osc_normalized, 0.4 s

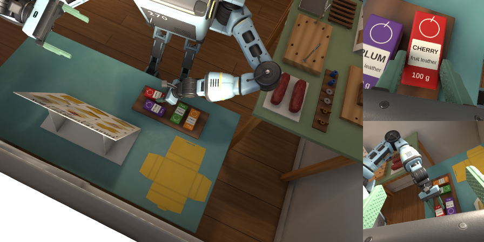R 533 -141 490, -6 94 -33, 95 -5 -30, 110. L 399 78 43, 1 -64 -77, -100 0 -1, 47. Base. Camera 904 273 1069, -38 -5 -93, -34 94 9

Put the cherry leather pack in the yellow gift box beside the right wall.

[0.000, 0.000, 0.000, 0.000, 0.000, 0.000, -1.00, 0.314, 0.143, 0.194, -0.009, -0.003, 0.376, 0.29, 0.000, 0.000, 0.000]
